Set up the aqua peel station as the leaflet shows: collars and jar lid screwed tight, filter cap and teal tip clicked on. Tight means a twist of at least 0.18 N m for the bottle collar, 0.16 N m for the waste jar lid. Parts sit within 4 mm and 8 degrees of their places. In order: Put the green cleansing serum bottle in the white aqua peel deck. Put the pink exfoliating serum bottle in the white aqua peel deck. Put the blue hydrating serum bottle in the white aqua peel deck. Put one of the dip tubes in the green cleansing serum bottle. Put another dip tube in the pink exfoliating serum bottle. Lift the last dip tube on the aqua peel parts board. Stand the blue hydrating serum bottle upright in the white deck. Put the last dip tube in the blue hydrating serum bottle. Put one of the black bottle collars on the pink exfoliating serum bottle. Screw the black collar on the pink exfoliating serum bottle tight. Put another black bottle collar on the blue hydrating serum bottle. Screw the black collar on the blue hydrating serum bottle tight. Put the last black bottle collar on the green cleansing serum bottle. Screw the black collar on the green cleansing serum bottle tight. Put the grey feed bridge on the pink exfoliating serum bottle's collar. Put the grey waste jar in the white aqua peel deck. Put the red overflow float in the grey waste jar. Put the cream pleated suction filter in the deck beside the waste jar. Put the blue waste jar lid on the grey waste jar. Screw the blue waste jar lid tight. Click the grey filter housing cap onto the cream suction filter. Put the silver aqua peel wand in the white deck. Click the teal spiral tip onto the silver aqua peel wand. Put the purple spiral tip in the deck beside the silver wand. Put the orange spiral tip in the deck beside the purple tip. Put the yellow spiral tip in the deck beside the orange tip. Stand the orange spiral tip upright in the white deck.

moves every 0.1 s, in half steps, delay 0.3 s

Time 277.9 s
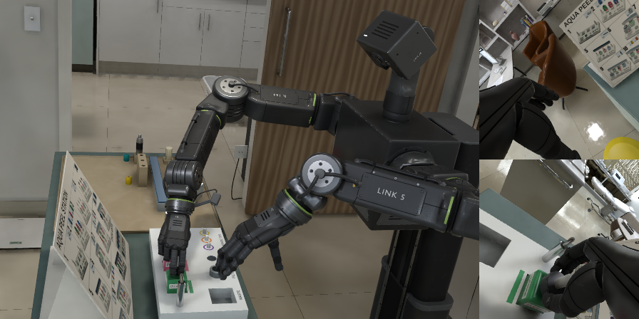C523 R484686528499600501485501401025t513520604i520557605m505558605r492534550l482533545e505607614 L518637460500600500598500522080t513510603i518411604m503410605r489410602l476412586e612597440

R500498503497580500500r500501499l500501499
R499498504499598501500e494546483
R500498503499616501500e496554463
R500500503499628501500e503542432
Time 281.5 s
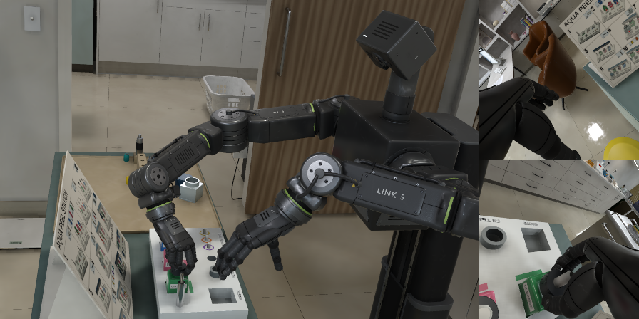C523 R484686528500600500576500435027t513520604i519560605m505560605r491534553l482533548e506630602 L518637460500600500598500522080t513510603i518411604m503410605r489410602l476412586e612597440

R503498503496620502500r500500498l500500498e494424563 Le499496501
R504498501494602500500r500500498l500500498e500406524
R504498501494584500500e508384483
R503498503496576499500t502518495r500501498l500501498e515386457
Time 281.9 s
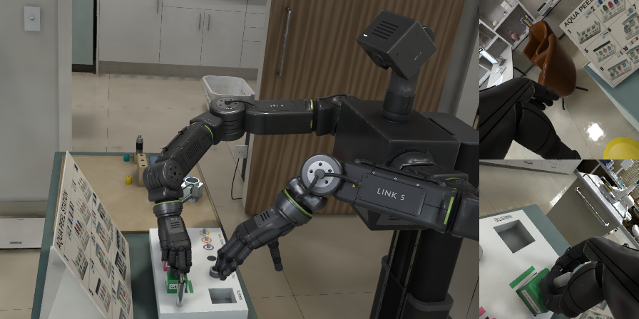C523 R484686528499600503526503403026t512520604i519559605m505559604r492534551l483533546e504621616 L518637460500600500598500522080t513510603i518411604m503410605r489410602l476412586e612597440

R504500504499572499500e515418460
R506500505500572497500e505478486
R504498504499572499500m501492498r500501498l500501499e495524506
R502498504497582500500 Le497506497
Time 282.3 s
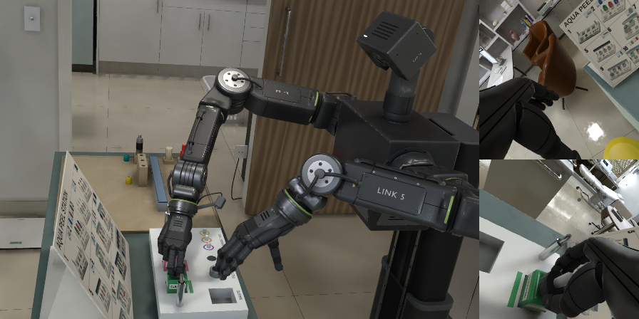C523 R484686528499600501474501403026t512520604i519558605m504558604r492534549l482534544e506603612 L518637460500600500598500522080t513510603i518411604m503410605r489410602l476412586e612597440

R499498501499600501500e494548483
R500498500499618501500
R500498500499630501500
R501500501499632501500e515514400
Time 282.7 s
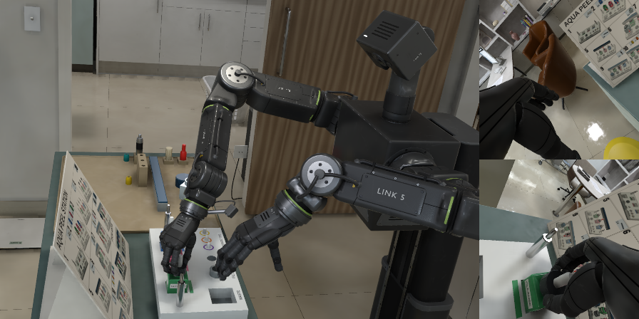C523 R485686528501600501434501425026t511520604i520558605m506559605r492536547l482535543e505607612 L517637460500600500598500522080t513510603i518411604m503410605r489410602l476412586e612597440

R503500503501634501500e527494384
R503498503501616501500e533484389
R503498503501576501500
hold
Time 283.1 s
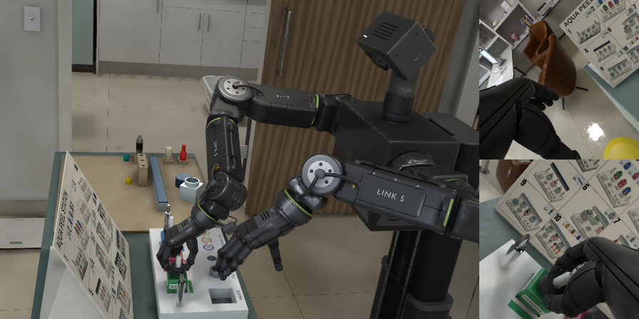C523 R484686528501600499400501491026t512520604i520558605m506559605r492536547l482535543e507610597 L518637460500600500598500522080t513510603i518411604m503410605r489410602l476412586e612598440

R503498506501512499500
hold
hold
Rt504518495r500501500
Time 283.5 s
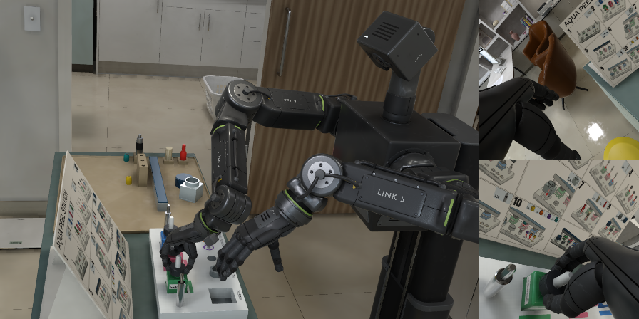C523 R484686528499600499406500533026t511520604i520558605m506559605r492536547l482535543e509609589 L518637460500600500598500522080t513510603i518411604m503410605r489410602l476412586e612598440

R501498501500502500500t502511498i499494499m500495499
R501498501500506500500t500502500i500499500m500499500r500499500e505496488
R503498503500508500500t499499500i500501500m500501500r500499500e506492487
Rt500499500i500501500m500502500
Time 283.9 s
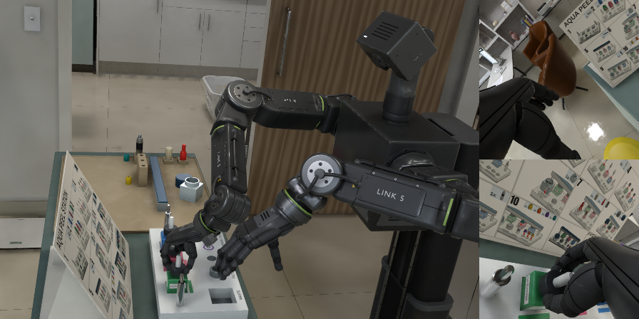C523 R484686528500600500406500534026t512520604i520558605m506559605r492536547l482535543e510609589 L518637460500600500598500522080t513510603i518411604m503410605r489410602l476412586e612598440

R503500503500486500500t500499500i500502500m500502500e495504512
R500500503500444500500t500498500i500502500m500502500
R500500503500404500500t500493500i500507500m500507500r500500501l500499502
R502498504500380500500r500499503e471508603
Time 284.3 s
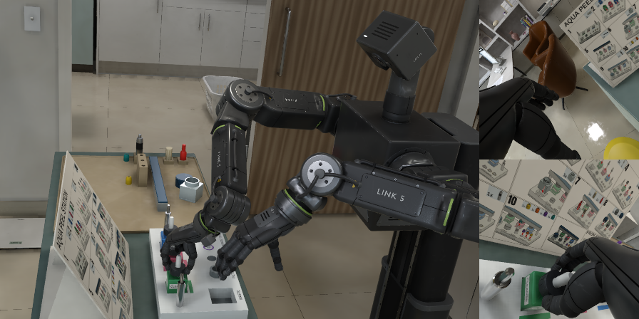C523 R484686528500600500407500537030t512518604i520560605m506561605r492535547l482535543e510608588 L518637460500600500598500522080t513510603i518411604m503410605r489410602l476412586e612598440

R504498504500372500500t501495500l500499505e471530617
R503498506499370501500r500499505l500500503
R502498504497372500500i500501500l500500502
R502498504499380499500r500500503l500500501e498484552
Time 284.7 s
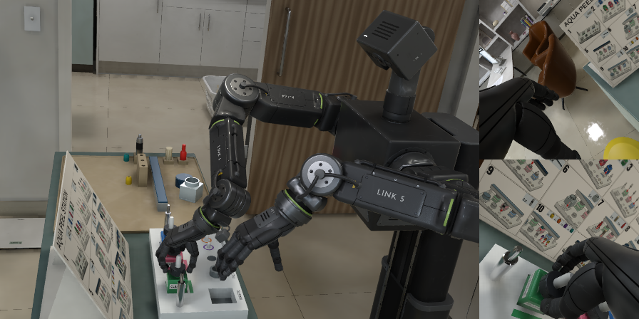C523 R484687528501600501402501482042t512512605i520567605m506567606r492535549l482534544e505609603 L518637460500600500598500522080t513510603i518411604m503410605r489410602l476412586e612598440

R503498503499388499500r500500503l501499503
R500496503497400500500
R496492502496410502500
R494492500496414502500e494566522
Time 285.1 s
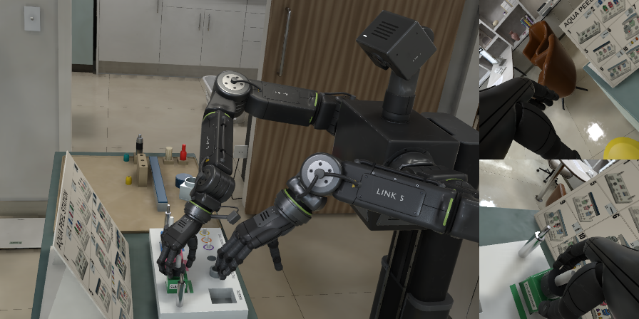C523 R485687528501600502441502419045t512511605i520568605m506568605r492534554l482534548e504608614 L518637460500600500598500522080t513510603i518411604m503410605r489410602l476412586e612598440

R499496501496404499500e495596509
R500498503497388497500
R503498503497376497500
R506498500497372497500t500501500i500499500m500499500
